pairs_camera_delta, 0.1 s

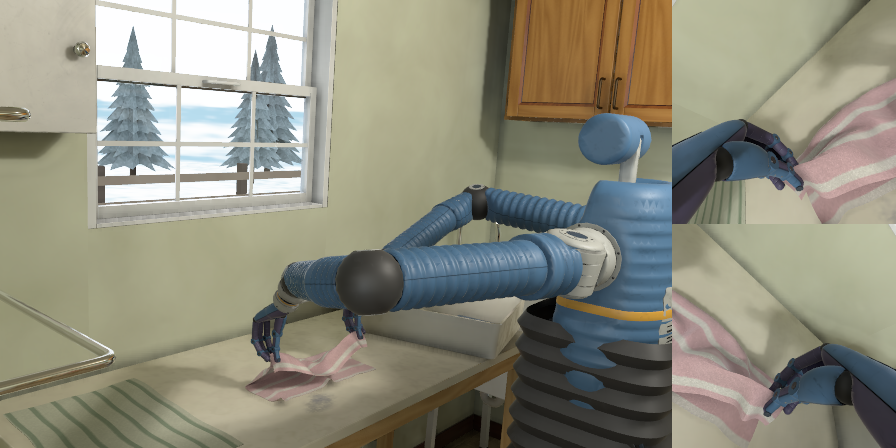R 60 312 1857, -1 99 11, -65 -9 76, 2, tips 14 29 145, 22 47 141, 6 45 143, -11 42 138. L -157 334 1643, 0 99 12, 79 7 -61, 2, tips 14 -31 144, 23 -49 142, 6 -47 143, -11 -43 137. Camera 703, 5 -99 -16

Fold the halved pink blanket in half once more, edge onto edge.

R: position x=+9 y=-32 z=+1 rotation rx=+1.3 ry=-2.6 rz=+0.5 grip=-2 thumb thumb_x=+1 thumb_y=+12 thumb_z=+0 index index_x=-1 index_y=-5 index_z=-2 middle middle_x=+0 middle_y=-5 middle_z=-3 ring ring_x=+0 ring_y=+0 ring_z=+0 | L: position x=+2 y=-32 z=-14 rotation rx=+1.0 ry=+1.9 rz=+1.2 grip=-2 thumb thumb_x=+1 thumb_y=-13 thumb_z=-1 index index_x=-1 index_y=+5 index_z=-3 middle middle_x=-1 middle_y=+5 middle_z=-3 ring ring_x=+0 ring_y=+0 ring_z=+0
